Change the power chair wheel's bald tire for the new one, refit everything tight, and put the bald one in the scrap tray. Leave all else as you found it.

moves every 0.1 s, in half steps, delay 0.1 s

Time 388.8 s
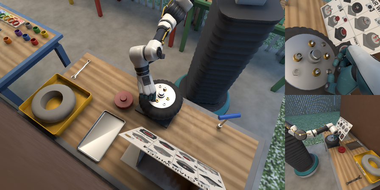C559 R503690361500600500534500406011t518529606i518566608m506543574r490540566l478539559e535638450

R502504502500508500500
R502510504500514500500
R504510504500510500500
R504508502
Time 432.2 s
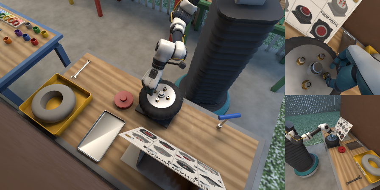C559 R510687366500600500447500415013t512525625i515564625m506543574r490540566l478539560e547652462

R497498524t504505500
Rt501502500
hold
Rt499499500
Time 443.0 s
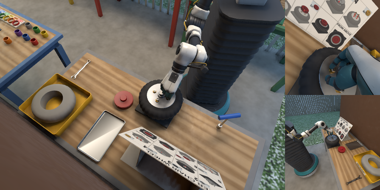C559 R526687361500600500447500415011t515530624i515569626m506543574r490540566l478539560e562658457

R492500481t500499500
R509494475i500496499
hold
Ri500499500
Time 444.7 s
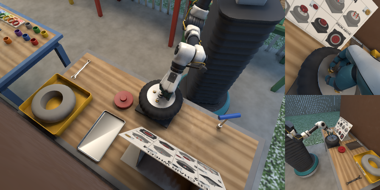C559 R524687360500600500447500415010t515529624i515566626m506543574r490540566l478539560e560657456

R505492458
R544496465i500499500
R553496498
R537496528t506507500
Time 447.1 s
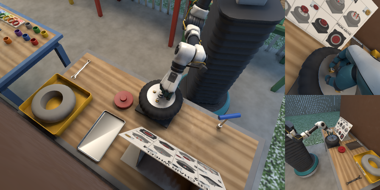C559 R526687361500600500447500415011t516530624i516569627m506543574r490540566l478539560e559657457

R503494456
R544494465i500500499
R556494500t501501500i500501500
R547492531t508505500
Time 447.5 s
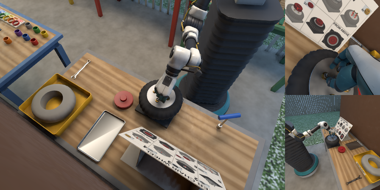C559 R528687356500600500447500415011t513527624i515564625m506543574r490540566l478539560e565657451

R501498546
R462500538t501501500
R445500506t499500500
R454500475i499492499
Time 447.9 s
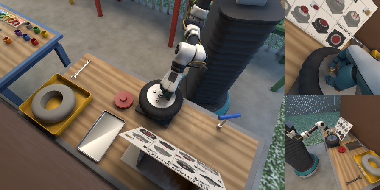C559 R526687361500600500447500415011t516530624i516570626m506543574r490540566l478539560e559657457

R501492454
R543490458i500499500
R553492494
R541492529t508507500
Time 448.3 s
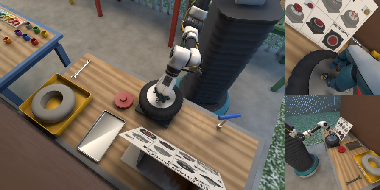C559 R526687354501600500447501415015t510523625i515564625m506543574r490540566l478539560e565657450

R499498548t503504500
R459498542t501501500
R449500508
R467506470
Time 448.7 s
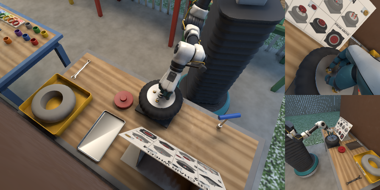C559 R523687361500600500447500415009t516530624i515565625m506543574r490540566l478539560e559656457

R507498451
R545496461
R557496496
R545496531t510505500
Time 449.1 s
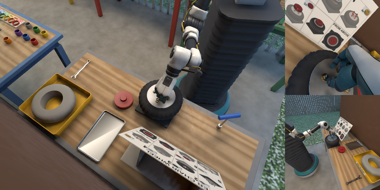C559 R528687355500600500447500415013t512526625i515564625m506543574r490540566l478539560e565657450

R499500548
R459498542t501501500
R447498506
R456500475t499500500i499493499
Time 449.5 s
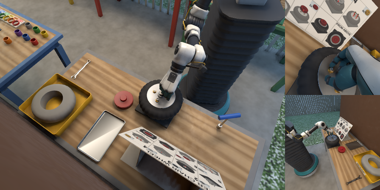C559 R523687361500600500447500415010t516529624i515566626m506543574r490540566l478539560e559656456

R503494456i499498500
R538494462
R535496494
R514494520t508506500
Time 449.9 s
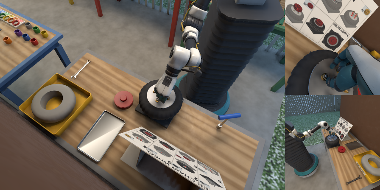C559 R526687355500600500447500415014t511524625i515564626m506543574r490540566l478539560e563656450

R498496522t506508499
R497498512t502503500
R500498504t500500499
Rt499499500
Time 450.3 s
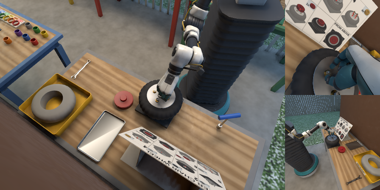C559 R525687358500600500447500415008t516530624i515564626m506543574r490540566l478539560e562657453

Rt499499500
hold
R504496500
R504496500
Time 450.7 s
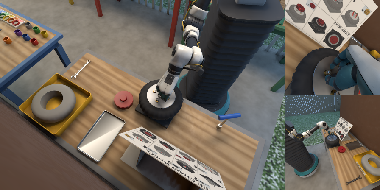C559 R525687358500600500447500415009t515529624i515564626m506543574r490540566l478539560e562657453

R504496500
hold
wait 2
R502476502500496500500
R501458506500488500500
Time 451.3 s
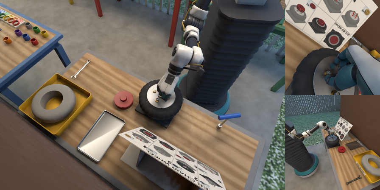C559 R526684358500600500448500414009t515529624i515564626m506543574r490540566l478539560e562656453

R501464512500468502500
R500484520500450500500
R498492522500440500500
R496496522500440500500
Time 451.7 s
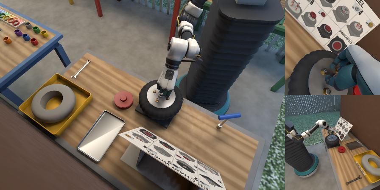C559 R525681361499600500483500401009t515529624i515564626m506543574r490540566l478539560e550653459

R496496520500440498500
R498498522500438498500
R498496522498440500500
R500496520498440500500
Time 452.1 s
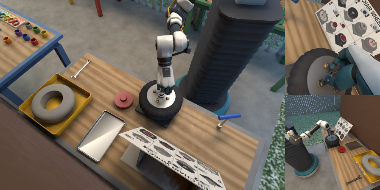C559 R524681365499600500522500402009t515529624i515564626m506543574r490540566l478539560e538646464

R498496520500440498500
R496496518500440498500
R496496518500440500500
R500494518500444500500
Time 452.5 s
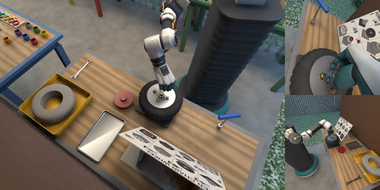C559 R523681370499600500567500426009t515529624i515564626m506543574r490540566l478539560e532640462

R501494512500466498500
hold
R502496502500498500500
hold
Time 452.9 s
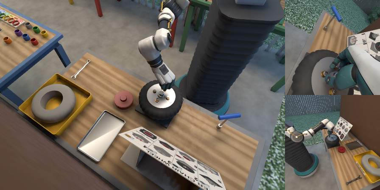C559 R523681371500600500574500433009t515529624i515564626m506543574r490540566l478539560e531638459

hold
R502506500
R502516500
R504518500
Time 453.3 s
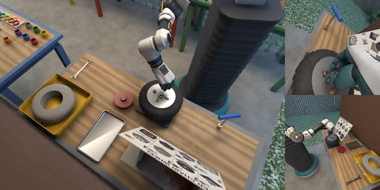C559 R523683371500600499574500433009t515529624i515564626m506543574r490540566l478539560e532639459

R504514504
R504508521
R500504532
R483500508
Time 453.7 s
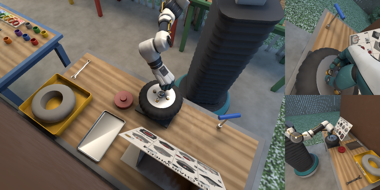C559 R523686374500600500574500433009t515529624i515564626m506543574r490540566l478539560e531639463

R469498474
R489498455
R523500458i501493498
R549500493
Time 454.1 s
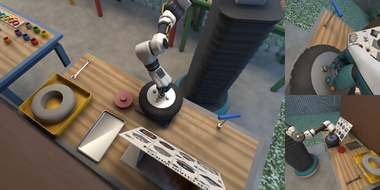C559 R522686367501600500574499433009t515529624i515564626m506543574r490540566l478539560e535640454

R547496531i500500499
R517498550i500501500
R485498543t507507499
R459498506t502503500
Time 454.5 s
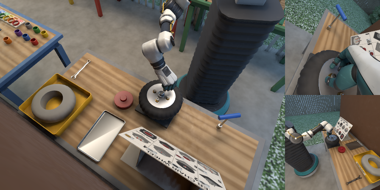C559 R525686375500600499574500433010t515529624i515564625m506543574r490540566l478539560e532640464

R461496470t500501500
R491496453
R519496458
R545500495i499498500
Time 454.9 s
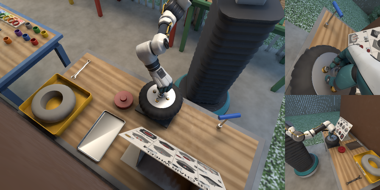C559 R523686367500600500574499433010t514529625i516565625m506543574r490540566l478539560e535640454

R547496533
R521496551
R487496543t506507499
R459498504
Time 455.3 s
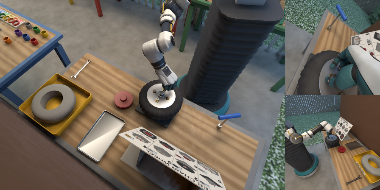C559 R524686376500600499574500433009t515529624i515564625m506543574r490540566l478539560e532640464

R456500465t501500500
R489500451
R521500460
R547500497
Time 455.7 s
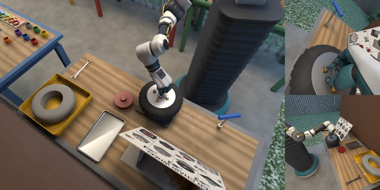C559 R523687367500600500574500433011t514528625i515565626m506543574r490540566l478539560e536640454

R544494535
R518494552
R483492544t505508499
R455494505t501503500
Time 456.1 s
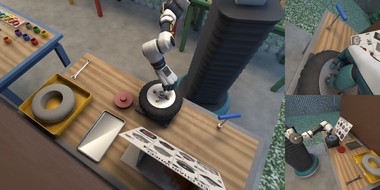C559 R523686376500600499574500433009t515529624i515564626m506543574r490540566l478539560e532640464

R454494465t500501500
R490494447
R525498454i500495499
R549500495
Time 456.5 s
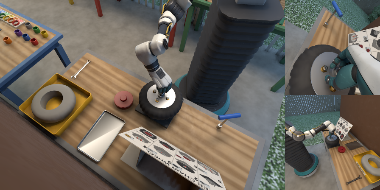C559 R523687366501600500574499433009t515530625i515565626m506543574r490540566l478539560e536640453

R548498538
R520496555
R489496547t511505500
R463494506
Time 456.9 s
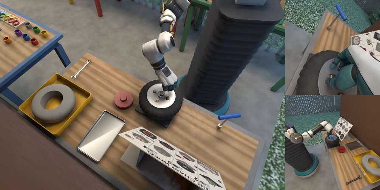C559 R524686375500600499574500433009t515529625i515564625m506543574r490540566l478539560e532640464

R459496469t501501500
R491500455
R518502462t499500500
R542500499
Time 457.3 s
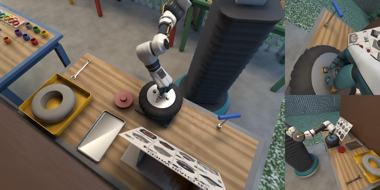C559 R522687367501600500574499433009t516529625i515564625m506543574r490540566l478539560e535640454

R542496535
R516496552
R485496543t509506500
R461494506
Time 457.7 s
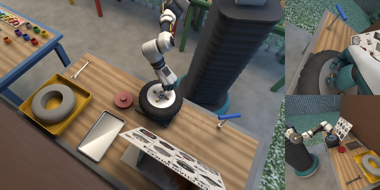C559 R525687375500600499574500433010t515529625i515564625m506543574r490540566l478539560e532640464

R459496467t501501500
R491496451t499500500
R521498460
R543500497
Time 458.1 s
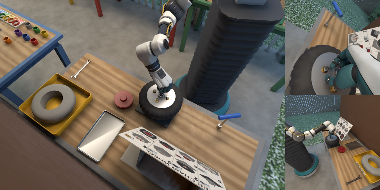C559 R522687367501600500574499433009t515530625i515565625m506543574r490540566l478539560e535640454

R543498533
R515498550
R483500544t509505500
R457498507t504503499
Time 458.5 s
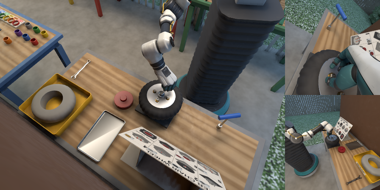C559 R523687375500600500574500433009t515529625i515564625m506543574r490540566l478539560e532640463

R459498473t501501500
R489496471
R517496488i500493499
R524496501i500496499
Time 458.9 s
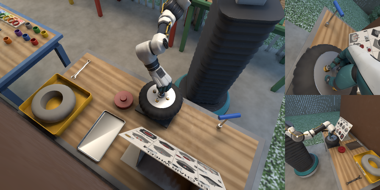C559 R521687371500600500574500433009t516530625i515565626m506543574r490540566l478539560e533640458

Ri500499500
hold
Ri500501500
R504496502
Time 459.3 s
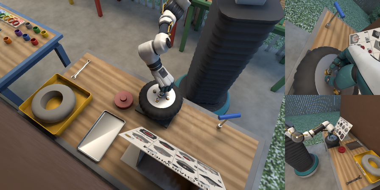C559 R523687371500600500574500433009t516530625i515564626m506543574r490540566l478539560e534640458

R504498517
R503498528
R483496506
R469496472
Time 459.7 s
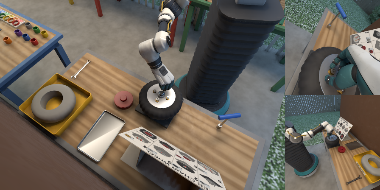C559 R522687374500600499574499433011t516530625i515568626m506543574r490540566l478539560e532639461

R491496455
R524498460i500494499
R547498497i500498500
R548498536i500499500
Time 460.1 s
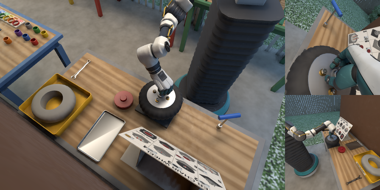C559 R524687367500600500574500433009t513529625i515564625m506543574r490540566l478539560e536641455

R518498552
R487498545t509505499
R461494508t503503499
R461496470t501501500
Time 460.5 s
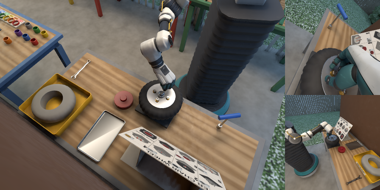C559 R522687375500600499574499433009t516530624i516565626m506543574r490540566l478539560e532639462

R491496453t499500500i499499500
R519496458i499495499
R543498493
R543496531
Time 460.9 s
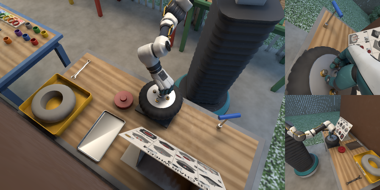C559 R524687368500600500574500433011t512527625i515564625m506543574r490540566l478539560e536641455

R517496550
R485496545t508507500
R459496506t503503500
R457496467t501501500
